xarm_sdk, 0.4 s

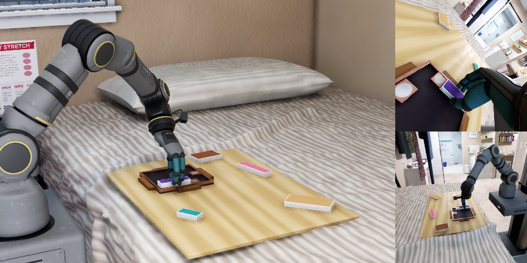R 449 101 34, -3 0 -100, -2 -100 0, 22, tips 13 22 104, 18 56 105, 3 57 105. Base. Camera -90 -1203 546, 40 87 -27, 91 -42 -2
arm.set_servo_cartesian([449.3, 101.0, 33.8, -179.8, 1.7, -1.2])
arm.set_gripper_position(229)
arm.move_thumb(12.9, 22.1, 104.3)
arm.move_index(17.6, 56.0, 105.2)
arm.move_middle(3.3, 56.9, 104.7)
base.move(0.0, 0.0, 0.0)

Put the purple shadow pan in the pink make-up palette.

arm.set_servo_cartesian([448.3, 98.6, 31.7, -179.8, 1.6, -1.2])
arm.set_gripper_position(200)
arm.move_thumb(12.9, 22.6, 104.3)
base.move(0.1, -0.1, 0.0)
